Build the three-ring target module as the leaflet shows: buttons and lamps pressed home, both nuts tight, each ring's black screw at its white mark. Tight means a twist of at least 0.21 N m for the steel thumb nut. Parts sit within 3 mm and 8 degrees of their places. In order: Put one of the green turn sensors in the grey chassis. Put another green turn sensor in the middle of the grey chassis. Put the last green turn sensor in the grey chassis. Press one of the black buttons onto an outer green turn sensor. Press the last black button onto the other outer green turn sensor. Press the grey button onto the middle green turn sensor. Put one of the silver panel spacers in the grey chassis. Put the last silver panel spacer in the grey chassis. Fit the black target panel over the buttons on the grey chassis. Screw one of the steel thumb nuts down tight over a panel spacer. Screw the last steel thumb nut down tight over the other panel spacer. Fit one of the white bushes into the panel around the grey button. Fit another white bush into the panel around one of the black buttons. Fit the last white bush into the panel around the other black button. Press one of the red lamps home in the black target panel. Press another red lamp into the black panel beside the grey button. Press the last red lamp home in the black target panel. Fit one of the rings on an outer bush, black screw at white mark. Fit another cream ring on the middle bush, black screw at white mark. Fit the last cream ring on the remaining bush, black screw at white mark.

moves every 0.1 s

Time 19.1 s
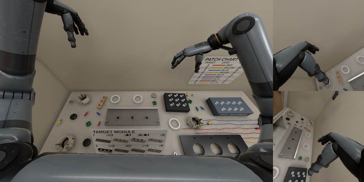C553 R561580344497600499408497539096t517487622i529606623m506607625r482607621e613577268 L434546354503600499499499400096t517513622i529394623m506393625r482393621e392569290 E501553

E581522
hold
hold
hold
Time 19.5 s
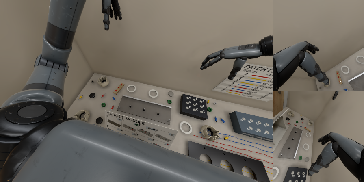C557 R590579322496600500422497563096t517487622i529606623m506607625r482607621e619575235 L471544368502600498472499404096t517513622i529394623m506393625r482393621e413567317 E517557

hold
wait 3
R500501500 L500501500
R500506500e500506500 L500506500e500506500
R500514500e500515500 L500514500e500514500
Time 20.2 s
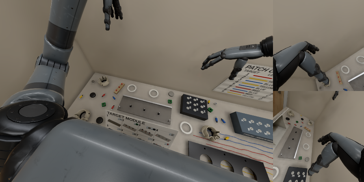C557 R591579322497600500422497563096t517487622i529606623m506607625r482607621e619576235 L471544368502600499472499404096t517513622i529394623m506393625r482393621e413568317 E517557

R500521500e500521499 L500521500e500521500
R500526500e500523498 L500526500e499525499
R500526500e500523498 L500526500e499524499
R500522500e500522500 L500522500e500522500
